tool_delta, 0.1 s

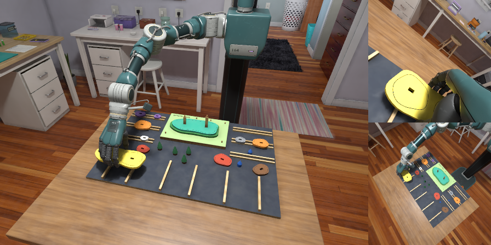R -226 595 592, 0 100 0, -24 0 -97, 65, tips 16 7 125, 21 87 126, 4 87 125, -12 88 121, -27 84 109. Camera 667, 0 60 80, 100 0 0

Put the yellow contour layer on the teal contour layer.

R500500494500500500485t500518499i500488500m500496500r500497500l500500500
